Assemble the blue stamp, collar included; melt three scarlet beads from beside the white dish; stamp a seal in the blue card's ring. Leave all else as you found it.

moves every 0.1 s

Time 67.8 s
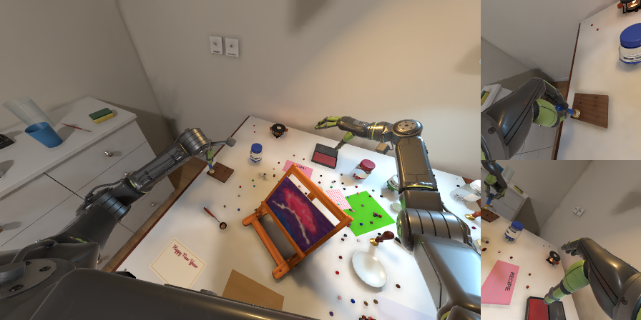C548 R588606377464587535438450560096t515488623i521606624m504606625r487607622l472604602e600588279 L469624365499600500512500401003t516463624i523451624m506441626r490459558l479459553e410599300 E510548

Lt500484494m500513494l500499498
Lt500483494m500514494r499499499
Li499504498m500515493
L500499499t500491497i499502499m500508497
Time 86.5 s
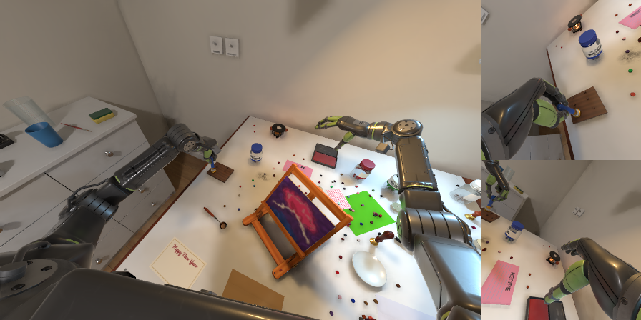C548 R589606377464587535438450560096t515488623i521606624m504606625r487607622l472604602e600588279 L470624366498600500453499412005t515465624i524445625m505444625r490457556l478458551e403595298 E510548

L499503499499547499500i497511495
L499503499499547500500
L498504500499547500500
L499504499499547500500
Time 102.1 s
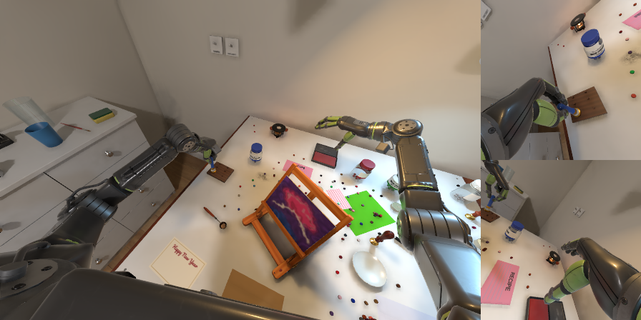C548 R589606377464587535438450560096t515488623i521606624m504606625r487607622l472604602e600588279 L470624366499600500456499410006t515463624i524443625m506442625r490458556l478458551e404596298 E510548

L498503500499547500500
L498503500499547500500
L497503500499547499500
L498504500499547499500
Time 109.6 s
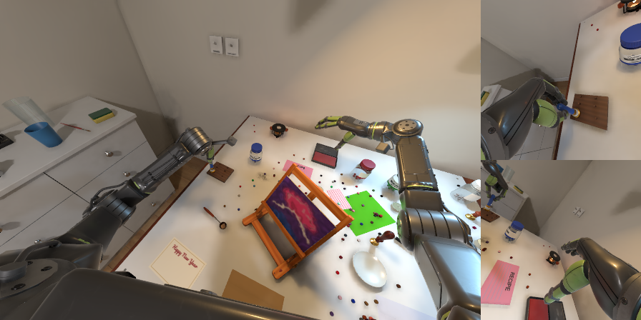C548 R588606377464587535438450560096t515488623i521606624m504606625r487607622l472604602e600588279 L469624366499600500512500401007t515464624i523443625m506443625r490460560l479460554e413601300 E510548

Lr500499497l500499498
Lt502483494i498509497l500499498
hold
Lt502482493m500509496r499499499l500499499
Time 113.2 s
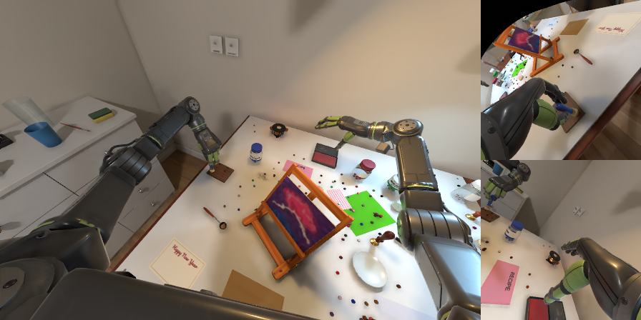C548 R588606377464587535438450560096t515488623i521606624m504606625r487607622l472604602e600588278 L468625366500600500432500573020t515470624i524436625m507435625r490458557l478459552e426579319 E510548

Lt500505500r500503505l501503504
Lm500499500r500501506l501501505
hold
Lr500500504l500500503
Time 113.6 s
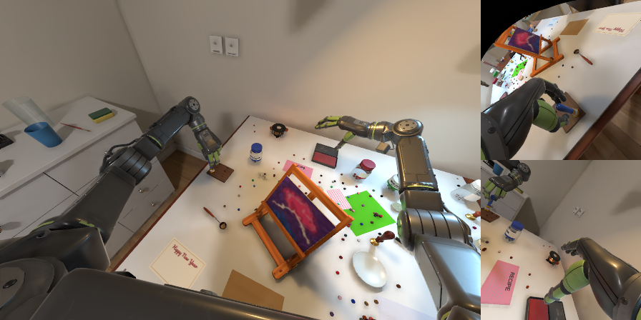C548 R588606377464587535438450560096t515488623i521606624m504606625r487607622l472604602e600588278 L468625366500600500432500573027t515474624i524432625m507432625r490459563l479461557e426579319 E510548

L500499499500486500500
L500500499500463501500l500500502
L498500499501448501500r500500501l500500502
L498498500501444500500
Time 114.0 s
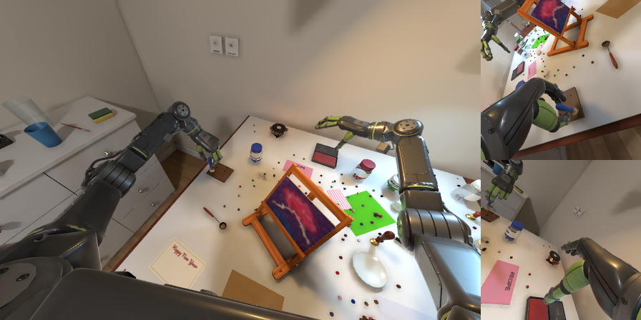C548 R588606377464587535438450560096t515488623i521606624m504606625r487607622l472604602e600588278 L468625366498600500403498525027t515474624i524432625m507432625r491460565l479461559e415585312 E510548

L498497500501444499500e461513469
L499498499502445499500
L500498499502447499500e477511474
L500497498501450499500
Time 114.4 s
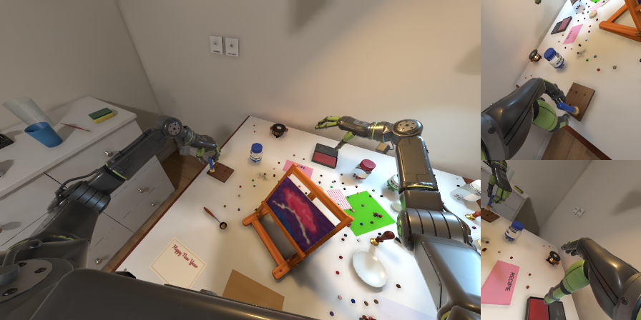C548 R589606377464587535438450560096t515488623i521606624m504606625r487607622l472604602e600588279 L468625366498600499415498448027t515474624i524432625m507432625r491460566l478461560e401590300 E510548

L500497498501451500500
L501497498501450500500
L501498498501449500500
L501498498501447500500
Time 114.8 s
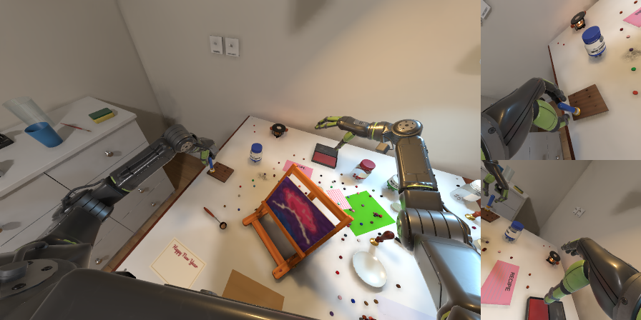C548 R589606377464587535438450560096t515488623i521606624m504606625r487607622l472604602e600588279 L468624365499600499463499407027t515474624i524432625m507432625r491460566l478461560e402595297 E510548

L501497498501449500500
L501498497501467500500
L501499498
L500500498500498501500
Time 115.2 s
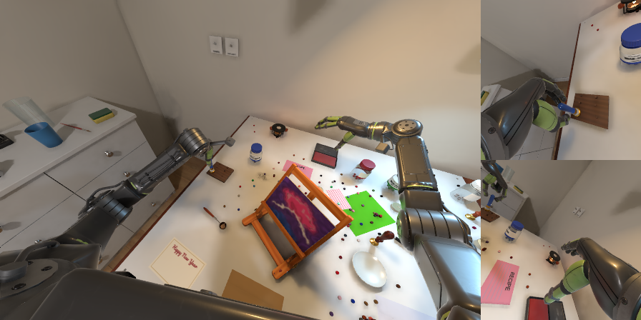C548 R588606377464587535438450560096t515488623i521606624m504606625r487607622l472604602e599588279 L468624365500600500512500401027t515474624i524432625m507432625r491460566l478461560e411600299 E510548

hold
hold
hold
hold
L500499500t500496500i500504500m500505500
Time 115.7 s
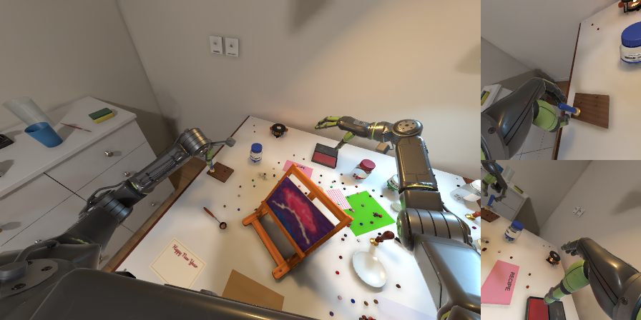C548 R588606377464587535438450560096t515488623i521606624m504606625r487607622l472604602e600588279 L468624365499600500512500401027t515474624i524432625m507433625r491460566l478461560e411600299 E510548

L501499500
Li500504500m500505500
Lt500497500i500504500m500505500
Li500504500m500505500
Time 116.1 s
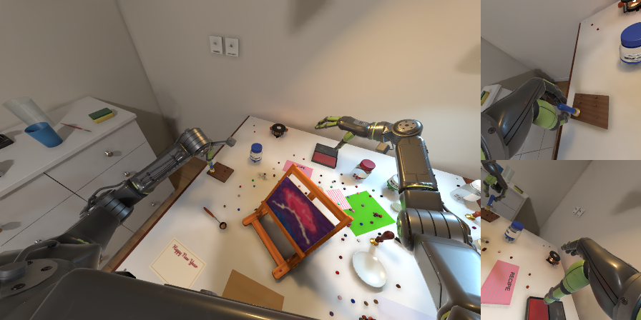C548 R588606377464587535438450560096t515488623i521606624m504606625r487607622l472604602e600588279 L469624365499600500512500401016t515469624i524438625m507439625r491460566l478461560e412600300 E510548

Lt500497500i500504500m500505500
Lt500497500i500505500m500505500
Lt500497500i500504500m500505500
Lt500501500i499505500m500505500
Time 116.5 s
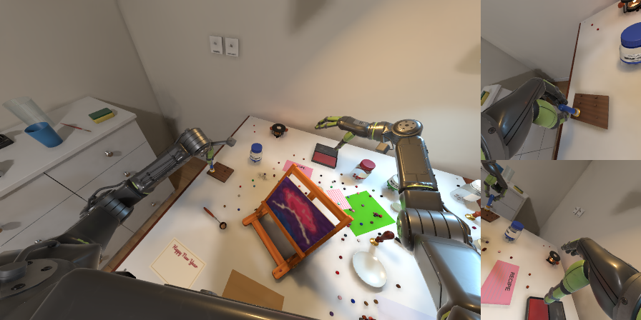C548 R588606377464587535438450560096t515488623i521606624m504606625r487607622l472604602e600588279 L469624365499600500512500401010t515468624i524442626m507444626r491460566l478461560e412600300 E510548

Lt501496499i499502499m499502499
Lt501487496i498505498m499505497r499500498l500500498
Lt502478492i498507496m499507495r500500497l501500497
Lt502478492i498510496m499508495
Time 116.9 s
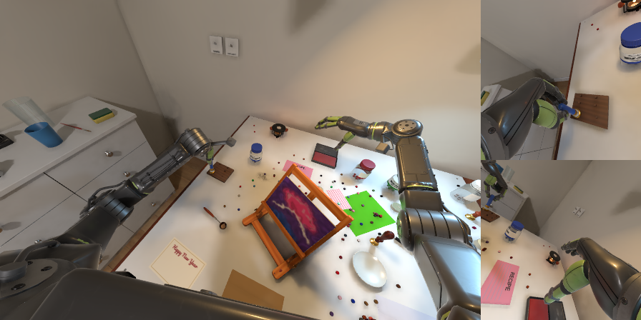C548 R588606377464587535438450560096t515488623i521606624m504606625r487607622l472604602e600588279 L469624365499600500512500401006t515465623i524442625m506446624r490460563l479461558e412600300 E510548

Li498512496m500509496r500500497l501499497
Li498513495m500508496r500500497
Li497515495m500506498l500500498
Li497515494r500500497l500500498
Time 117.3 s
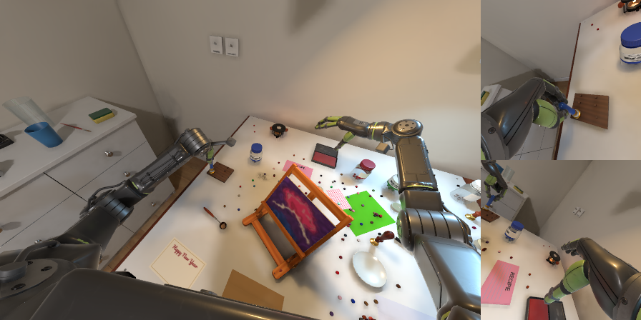C548 R588606377464587535438450560096t515488623i521606624m504606625r487607622l472604602e600588279 L469624365499600500512500401004t516464623i525441626m506449624r490460560l479460555e412600300 E510548

Lt501484494i497513495m500504498
L499499498t500493498i499505498m500501499r500500499l500499500
L499499496t500501500i500499500m500499500r500500502l500500501
L499499496t500503500i500497500m500497500r500500502
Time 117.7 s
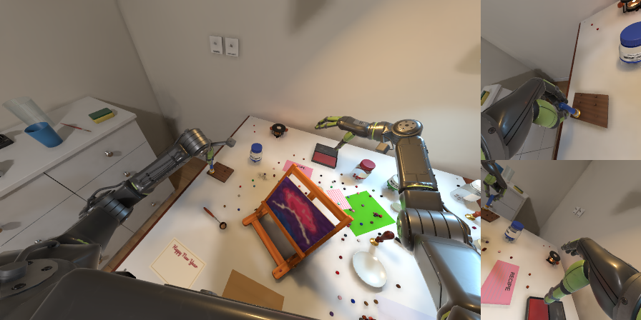C548 R588606377464587535438450560096t515488623i521606624m504606625r487607622l472604602e600588279 L469624364499600500512500401006t516465623i525440626m506448624r491460560l479460554e412600299 E510548

L500499497t500505500i500495500m500495500
Lt500510500i500492499m501485500r500500502l500500502
L501499498i499493499m500485501l501501502
Lt500504501i499496500m500490502r500500502l500501504
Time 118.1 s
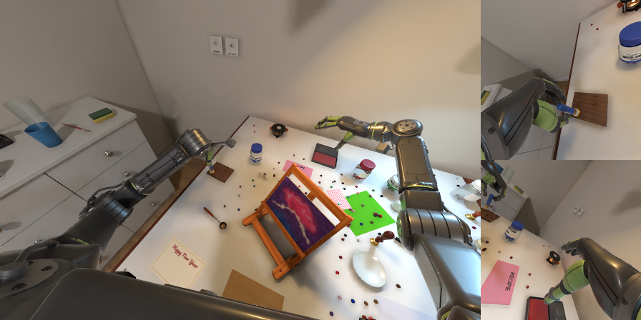C548 R588606377464587535438450560096t515488623i521606624m504606625r487607622l472604602e600588279 L469624364499600500512500401024t516473623i525433625m507436624r491460562l479460556e412601299 E510548

Li499500500r500500502
L499499499t500497501i499502501m500502501r499500504
Lt500494500i499505500m500505500
L498499499i500505500m500506500
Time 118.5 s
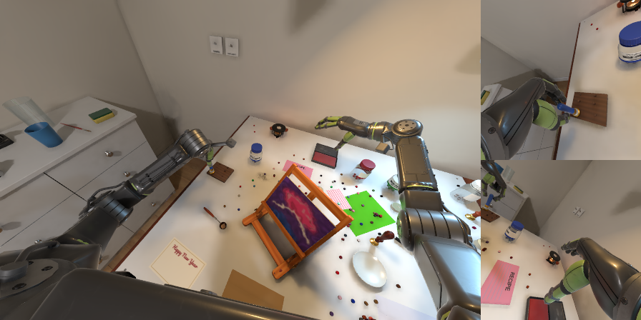C548 R588606377464587535438450560096t515488623i521606624m504606625r487607622l472604602e600588279 L469624364499600500512500401020t516470624i524435626m506436626r490460566l478461559e411601299 E510548

Lt499495500i500506500m500506500
Lt499496500i500505500m500505500
Li500506500m500506500
Lt500496500i500506500m500506500
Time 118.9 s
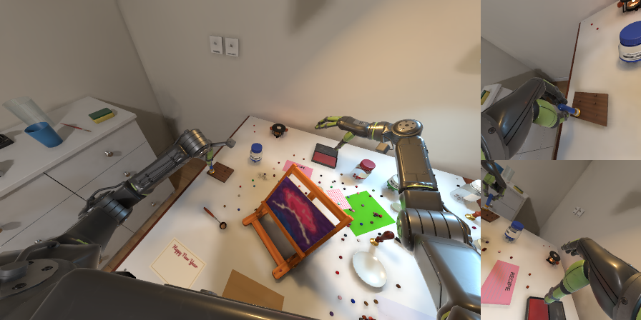C548 R588606377464587535438450560096t515488623i521606624m504606625r487607622l472604602e600588279 L468624364499600500512500401011t515467625i524441626m506442626r490460566l478461559e411601299 E510548

Lt500501500i500504500m500503500
Lt501492498i499503499m500503498r500500499
Lt502483494i498506497m499506496r500500497l501499498
Lt503475490i498509495m499509494
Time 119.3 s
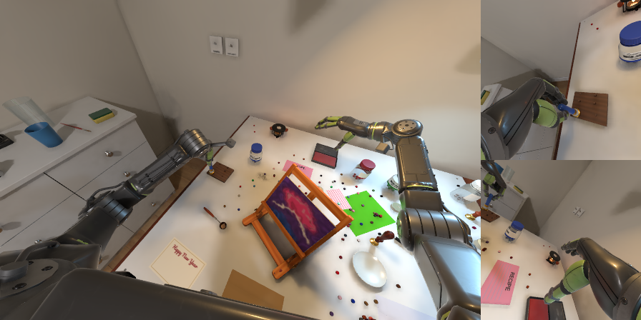C548 R588606377464587535438450560096t515488623i521606624m504606625r487607622l472604602e600588279 L468624364499600500512500401008t515466624i524442626m506444625r490460565l478461559e411601299 E510548

Lt502478491i498511495r500500497l501499497
Lt502479492i498513495m500510495r500500497
Lm500509496l501500498
Lr500500497l500500498
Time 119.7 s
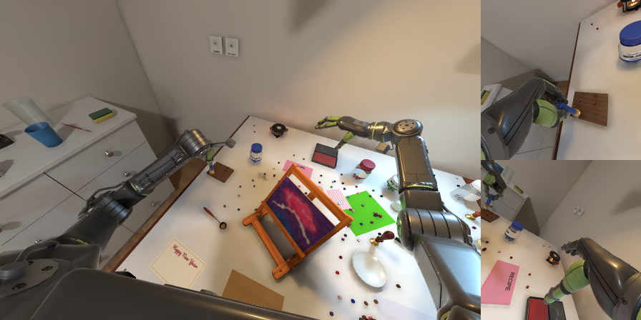C548 R588606377464587535438450560096t515488623i521606624m504606625r487607622l472604602e600588279 L468624364499600500512500401005t516463623i525441625m506445624r490460562l479460556e411601299 E510548

Ll500500498
L500500499r500499497l500500498
L500501500
L499502500499509500500i496514495r500499497l500499498
L499502500499527500500
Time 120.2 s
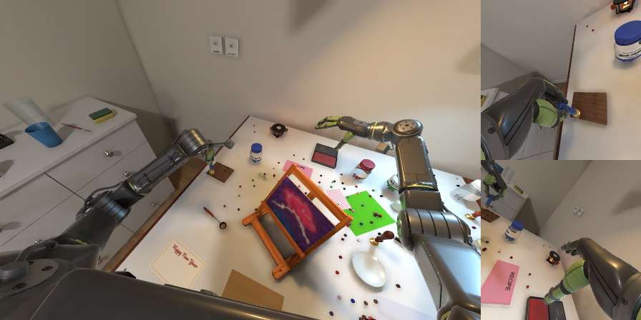C548 R588606377464587535438450560096t515488623i521606624m504606625r487607622l472604602e600588279 L468624364499600500507500400005t516463623i525441626m506445624r490459558l478460553e410600299 E510548

L498503499499541500500
L498503499499546500500t501481492r500499499l500499499
L498503499499547500500
L499503500499547500500
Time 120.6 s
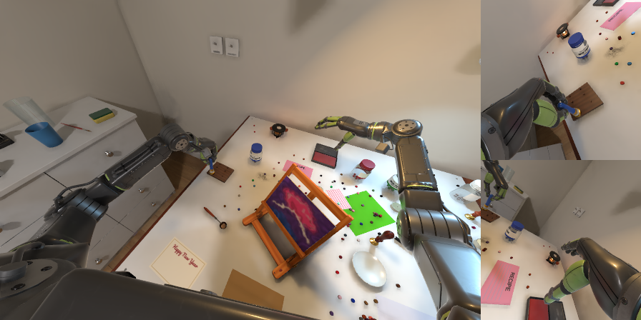C548 R589606377464587535438450560096t515488623i521606624m504606625r487607622l472604602e600588279 L469624364498600500438499421005t516463623i524441626m506446624r490458556l478458551e400593297 E510548

L499503500499547500500t500481492m500507497r500498499
L498503499499547500500
L499503499499547500500
L499503499499547500500
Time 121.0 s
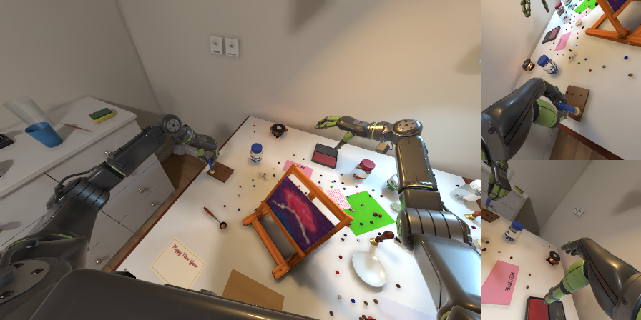C548 R588606377464587535438450560096t515488623i521606624m504606625r487607622l472604602e600588279 L468624365498600500402498479005t516463623i524441626m506446624r490457556l478458551e401588302 E510548

L500503499499548500500
L500503499499548500500
L500503498498547500500
L499503498498547500500
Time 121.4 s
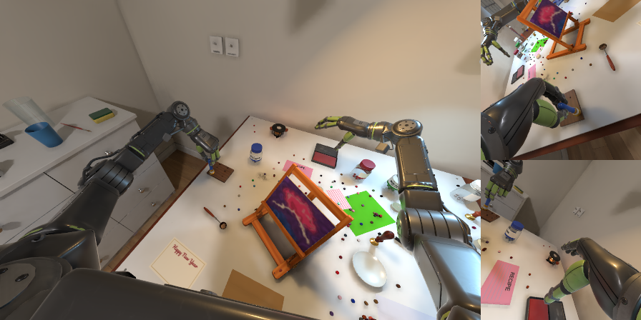C548 R588606377464587535438450560096t515488623i521606624m504606625r487607622l472604602e600588279 L468624365500600500411500546005t516463623i524441626m506446624r490457556l478458551e414584313 E510548

L499503498499544500500
L500502498500528501500
L499502498500511501500t499481493i497515494m500506498
hold
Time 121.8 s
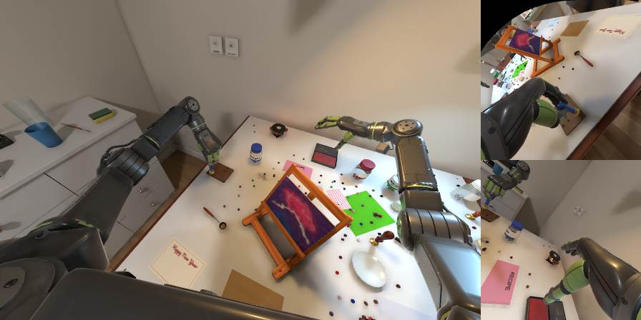C548 R588606377464587535438450560096t515488623i521606624m504606625r487607622l472604602e599588279 L468624364500600500432500573005t516463623i525442626m506446624r490457556l478458551e424579318 E510548

hold
L499499499500500500500
hold
hold
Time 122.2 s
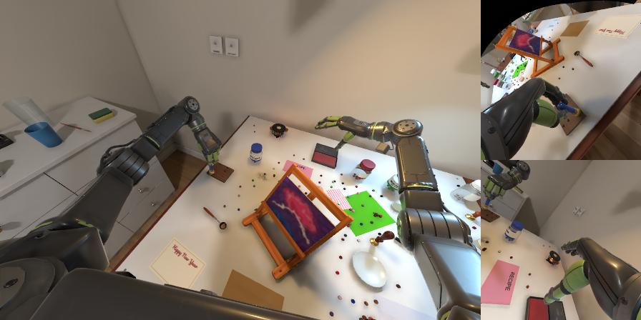C548 R588606377464587535438450560096t515488623i521606624m504606625r487607622l472604602e600588278 L468624364500600500432500573005t515463624i525442625m506446625r490457556l478458551e425579318 E510548

hold
Lm500506497
L499500499t500491497i498507498m500503499
L499502499500500501500t500501500i500499500m500499500
Lt500502500i500498500m500497500
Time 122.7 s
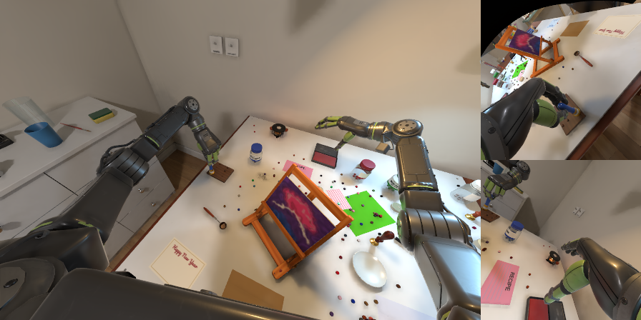C548 R588606377464587535438450560096t515488623i521606624m504606625r487607622l472604602e600588279 L468624364500600500432500573006t514464624i525442626m506445625r490457556l478458551e425579318 E510548

Lt500504500i500496500m500495500
Lt500509500i500491499m500488500r500502502l500501502
Lt501510500i499491499m500488500r500501504l501502503
L500499498t501506501i499494500m500492501r500502507l501502506
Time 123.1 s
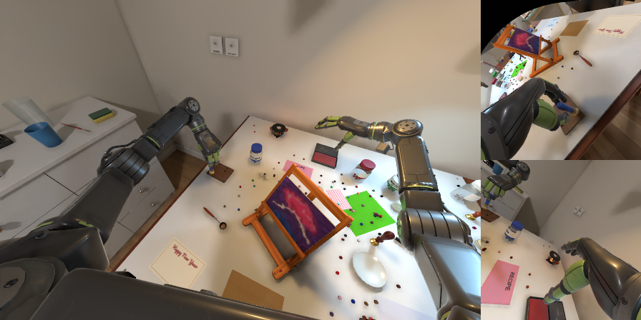C548 R588606377464587535438450560096t515488623i521606624m504606625r487607622l472604602e600588278 L468625364499600500432499573023t514472624i525434625m506435625r490458558l478459553e425580318 E510548

Li499499500l501501503
Lm501500500r500500504
Lt500499500r500500502l500500502
L499499499500485500500r500500502
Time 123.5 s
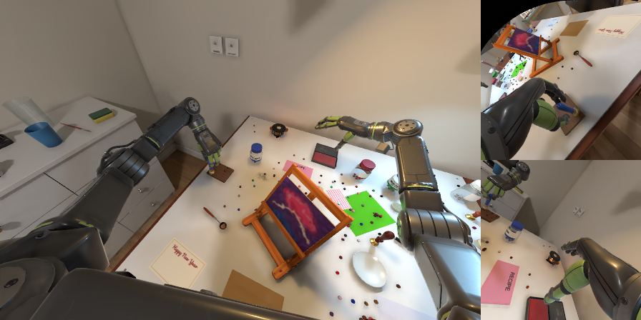C548 R588606377464587535438450560096t515488623i521606624m504606625r487607622l472604602e600588278 L468625364499600500432499573027t515474625i524432625m506432625r490459563l479460556e425580318 E510548

L499499499501463500500
L498499499501449500500r500500502l500500502
L497498499501444499500r500501501
L498498499501444499500r500501501
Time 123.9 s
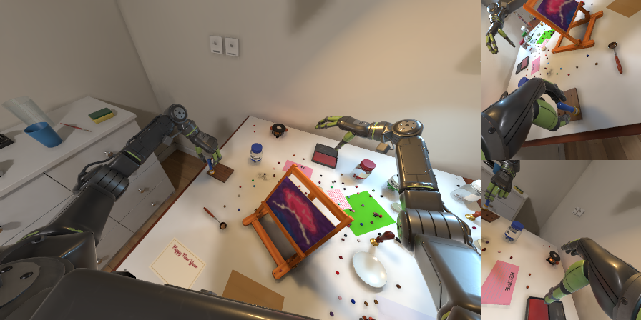C548 R589606377464587535438450560096t515488623i521606624m504606625r487607622l472604602e600588278 L468625364498600500401498515027t515474625i524433625m507432625r490459566l478461559e409587308 E510548

L500498498501446499500
L501498498502448499500
L500497498502449499500
L500497498501450499500
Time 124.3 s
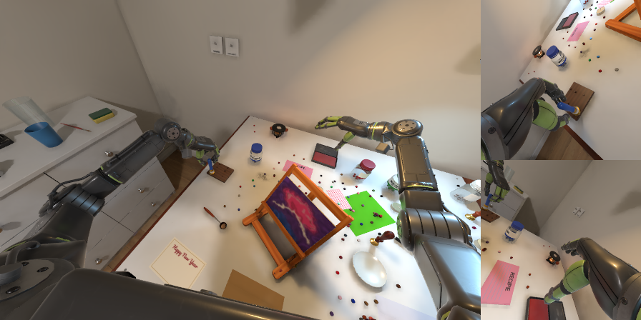C548 R589606377464587535438450560096t515488623i521606624m504606625r487607622l472604602e600588279 L468625364499600500414499448027t515474625i524433625m507432625r490460566l478461559e398590297 E510548

L501497498501450499500e508515495
L501498498500449500500
L501498498500447500500
L502498498501449500500
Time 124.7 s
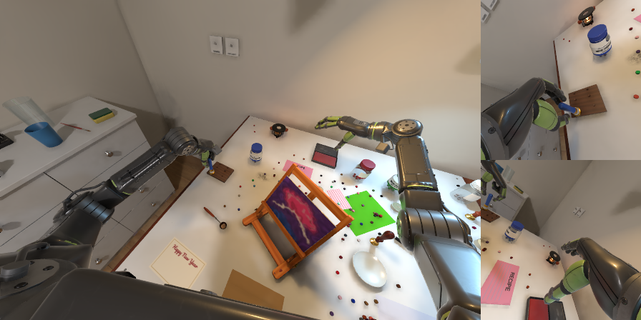C548 R588606377464587535438450560096t515488623i521606624m504606625r487607622l472604602e600588279 L468624363500600499483499401027t515474625i524433625m507432625r490460566l478461559e404597297 E510548

L501498498501467501500
L500498499500488501500
L499499499
hold
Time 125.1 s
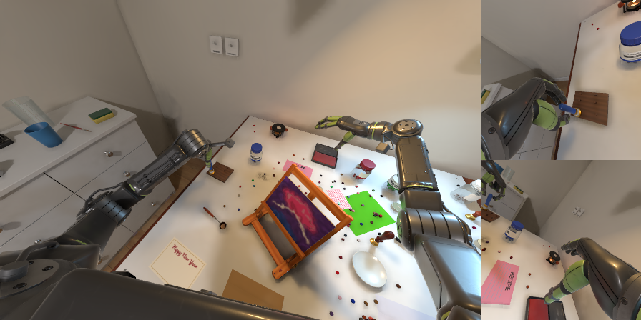C548 R588606377464587535438450560096t515488623i521606624m504606625r487607622l472604602e600588279 L468624363500600500512500401027t515474625i524433625m507432625r490460566l478461559e410600298 E510548

hold
hold
L501500499
hold
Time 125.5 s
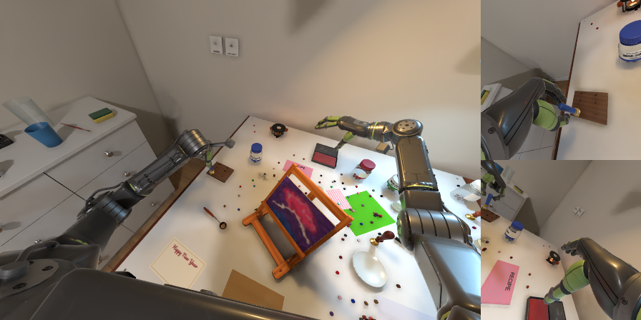C548 R588606377464587535438450560096t515488623i521606624m504606625r487607622l472604602e600588279 L468624363499600500512500401027t515474625i524433625m507432625r490460566l478461559e411601299 E510548

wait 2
L500499499t500494500i500504501m500504501
hold
Li499505500m500505500
L500499499t500495500i499507500m500506500
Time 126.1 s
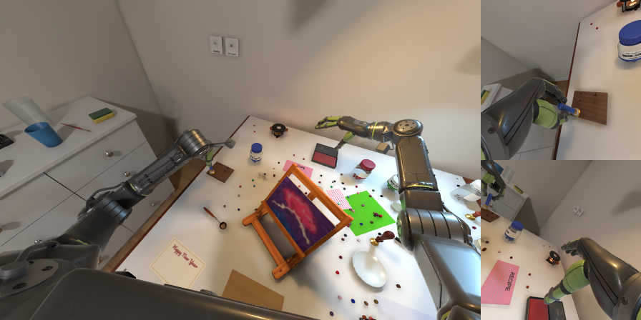C548 R588606377464587535438450560096t515488623i521606624m504606625r487607622l472604602e600588279 L468624363499600500512500401017t515468625i524436626m507436626r490460566l478461559e411601299 E510548

Lt500495500i500507500m500506500
Lt500495500i500506500m500506500
Lt500500499i500502499m500506499
Lt501491497i499505498m499504498r500500499
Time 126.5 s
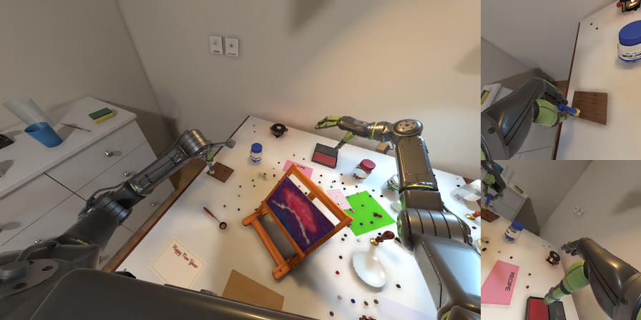C548 R588606377464587535438450560096t515488623i521606624m504606625r487607622l472604602e600588279 L468624363499600500512500401010t515466625i524442626m507442626r490460566l478461559e411601299 E510548

Lt502482494i498508497m499507496r500500497l501500498
Lt502481493
Lt501483494r500500497l501499497
Li498509497m500507497r500500497
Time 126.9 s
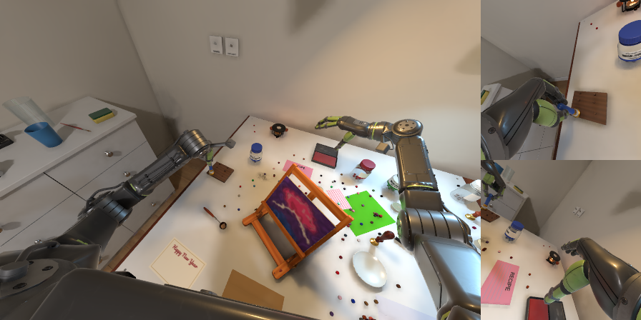C548 R588606377464587535438450560096t515488623i521606624m504606625r487607622l472604602e600588279 L468624363499600500512500401007t516463624i524442626m506442625r490460563l479460557e411601299 E510548

Li498510496m500508496r500500497l501500498
L499498499r500500497l500500498
Lt501483494m499509496r500500497l500500498
Ll500500498
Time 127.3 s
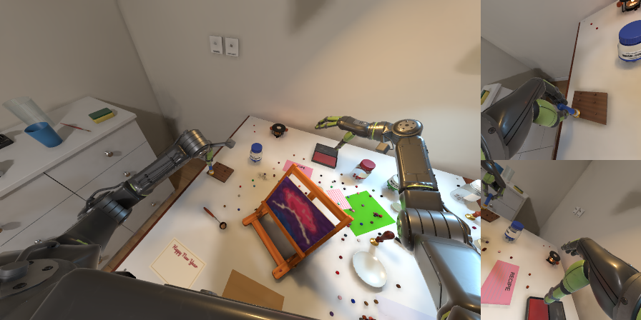C548 R588606377464587535438450560096t515488623i521606624m504606625r487607622l472604602e600588279 L468624363499600500512500401007t515464624i524443625m506442625r491460560l479460555e411601299 E510548

Lr500499498l500499498
Lt502482493i498510497l500499498
Lt502481493r499499498l500499498
Li498511496r499499499
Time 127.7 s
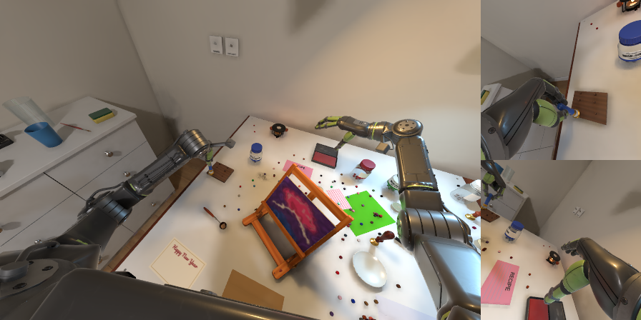C548 R588606377464587535438450560096t515488623i521606624m504606625r487607622l472604602e600588279 L468624363499600500512500401006t515463624i523443626m505442625r490459557l479459552e411601299 E510548

L501499501m500510496r499499499
L502498504t502480492m500510495r500498499
L503498506
L504499506t502479492
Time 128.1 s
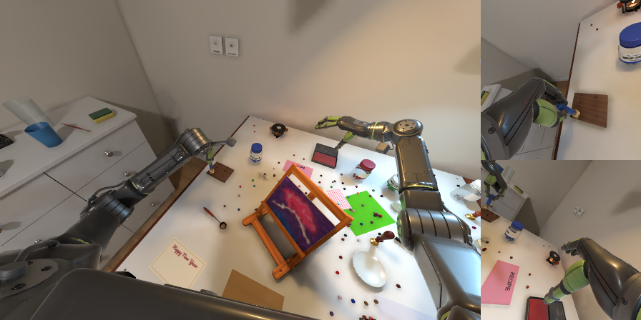C548 R588606377464587535438450560096t515488623i521606624m504606625r487607622l472604602e600588279 L469624365499600500512500401006t515464624i524443625m506442625r490457556l478459551e412600300 E510548

L503499505i498511496m500510495
hold
hold
hold
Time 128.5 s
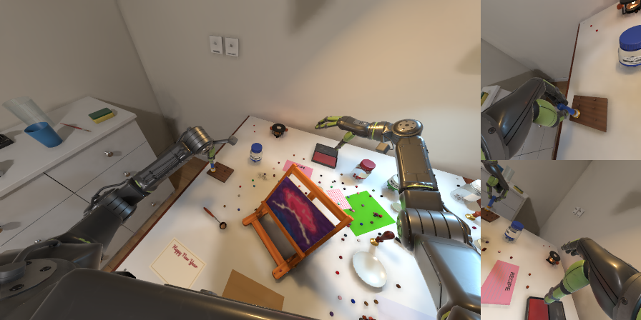C548 R588606377464587535438450560096t515488623i521606624m504606625r487607622l472604602e600588279 L470624366499600500512500401006t515464624i524443626m506442625r490457556l478459551e413600301 E510548

hold
L499501498
L498502497500504500500
L498501498500521500500
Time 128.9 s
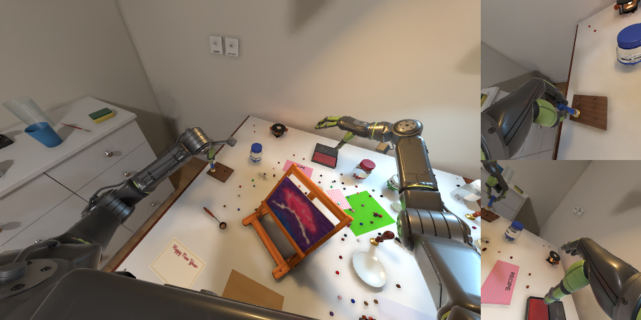C548 R588606377464587535438450560096t515488623i521606624m504606625r487607622l472604602e600588279 L470624366499600500510500400006t515464624i524444625m506442625r490457556l478459551e412600300 E510548

L499502499499538500500
L498502499499545500500
L498502499499547500500
L498503499499547500500
